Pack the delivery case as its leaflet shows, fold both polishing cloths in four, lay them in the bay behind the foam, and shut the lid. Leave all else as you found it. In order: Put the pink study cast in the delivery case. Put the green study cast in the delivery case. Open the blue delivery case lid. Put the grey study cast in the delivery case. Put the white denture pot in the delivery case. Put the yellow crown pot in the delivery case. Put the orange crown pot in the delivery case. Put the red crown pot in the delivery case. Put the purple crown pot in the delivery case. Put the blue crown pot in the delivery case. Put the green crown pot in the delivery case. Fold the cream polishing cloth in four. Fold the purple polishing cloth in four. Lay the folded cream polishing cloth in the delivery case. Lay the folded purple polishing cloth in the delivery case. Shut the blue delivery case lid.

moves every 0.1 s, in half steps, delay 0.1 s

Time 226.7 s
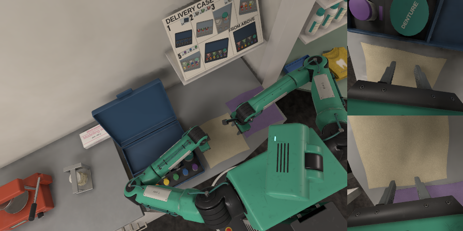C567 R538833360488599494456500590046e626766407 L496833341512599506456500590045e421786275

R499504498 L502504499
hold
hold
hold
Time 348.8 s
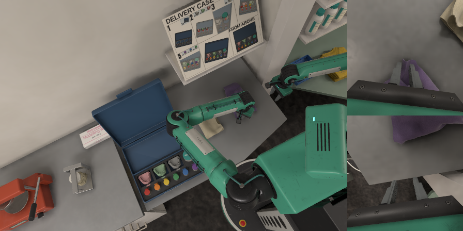C567 R594826405488599494456500590038e691750410 L549841384499600500414500552011e469759345

hold
L501504496
L501502496500500500497
hold
L499504498499500498495
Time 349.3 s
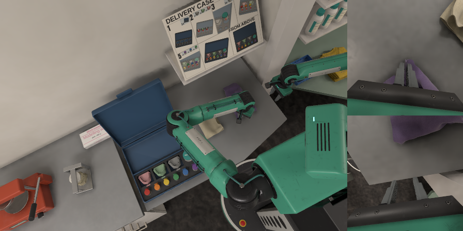C567 R594826405488599494456500590038e691750410 L549841383499600500414499552006e469759345

hold
hold
L499502496
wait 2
R492498494 L496502495503504497500
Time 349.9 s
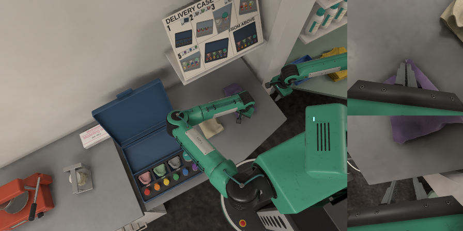C567 R594826405488599494456500590038e691750410 L549841383500600500414500552002e468759345

R482500489 L491500493505510496500
R474500486501500497500e468502517 L486498490506516494500
R469500483e462502519 L484494491507520491500
R466500482 L483492489507522491500
